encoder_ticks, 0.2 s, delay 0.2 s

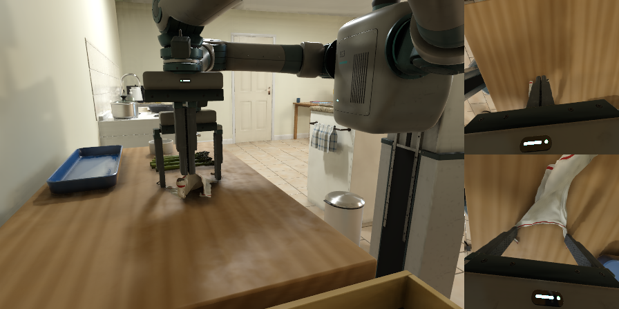R joints 94 5 -102 89 -86 79 -21, 575 84 13, 0 0 -100, 97 25 0, 127. L joints 106 47 -105 110 98 -83 -17, 571 256 93, 1 1 -100, 98 20 1, 2. Torso joints 677. Base. Camera 539 742 235, -10 -96 -24, -99 11 -2
3119,2101,892,3057,1072,2943,1809,127,3249,2583,854,3303,3161,1101,1855,2,677,0,0,2048

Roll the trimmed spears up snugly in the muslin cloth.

3116,2100,889,3055,1070,2942,1809,128,3249,2578,855,3296,3162,1100,1849,2,677,0,0,2048
